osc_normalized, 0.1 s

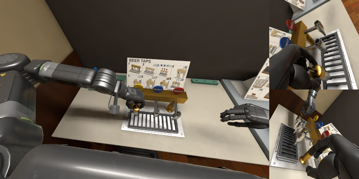R 251 -387 222, 14 38 -91, 31 86 41, 26, tips 15 26 124, 24 67 126, 7 68 126, -10 40 66, -21 39 60. L 279 25 201, -6 -3 -100, -34 94 0, 17, tips 11 -25 124, 19 -70 126, 7 -44 69, -10 -41 62, -21 -40 56. Base. Head 7 52. Camera 74 7 625, 60 7 -80, 12 -99 0

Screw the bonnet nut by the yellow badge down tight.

[0.000, 0.000, 0.000, 0.000, 0.000, 0.000, 0.45, 0.000, 0.000, 0.000, 0.000, 0.000, 0.000, 0.000, 0.000, 0.000, 0.000, 0.000, 0.000, 0.000, 0.000, 0.000, 0.000, 0.000, 0.000, 0.000, 0.000, 0.000, 1.00, -0.011, -0.008, 0.000, 0.010, 0.009, 0.000, 0.000, 0.000, 0.000, 0.000, 0.000, 0.000, 0.000, 0.000, 0.000, 0.000, 0.000, 0.000, 0.000, 0.000]
